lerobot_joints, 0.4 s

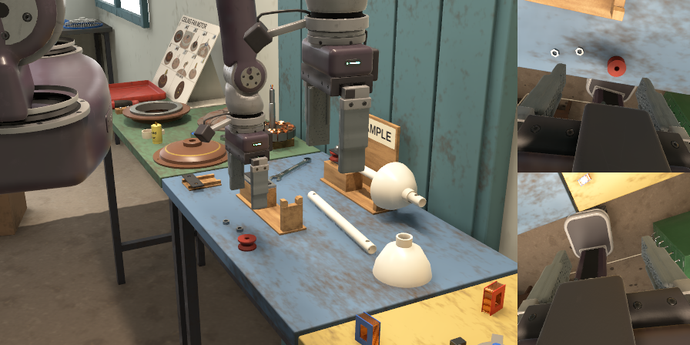R joints 0 17 19 113 0 31 0, 396 -192 1134, 0 0 -100, 0 -100 0, 94. L joints 5 44 40 90 -2 6 5, 394 218 919, 0 0 -100, 15 -99 0, 94. Torso joints 889. Camera 125 -855 1368, 25 90 -35, 96 -27 -2
{"right_j1.pos": 0.5, "right_j2.pos": 16.8, "right_j3.pos": 19.1, "right_j4.pos": 113.4, "right_j5.pos": -0.2, "right_j6.pos": 30.7, "right_j7.pos": -0.3, "right_grip.pos": 100, "left_j1.pos": 4.9, "left_j2.pos": 44.2, "left_j3.pos": 39.7, "left_j4.pos": 90.2, "left_j5.pos": -1.5, "left_j6.pos": 6.1, "left_j7.pos": 5.1, "left_grip.pos": 100, "t1.pos": 889.5}

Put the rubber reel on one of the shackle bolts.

{"right_j1.pos": 0.5, "right_j2.pos": 16.8, "right_j3.pos": 19.1, "right_j4.pos": 113.5, "right_j5.pos": -0.1, "right_j6.pos": 30.6, "right_j7.pos": -0.4, "right_grip.pos": 100, "left_j1.pos": 0.3, "left_j2.pos": 50.0, "left_j3.pos": 41.4, "left_j4.pos": 86.8, "left_j5.pos": 2.8, "left_j6.pos": 1.9, "left_j7.pos": 5.3, "left_grip.pos": 100, "t1.pos": 889.5}
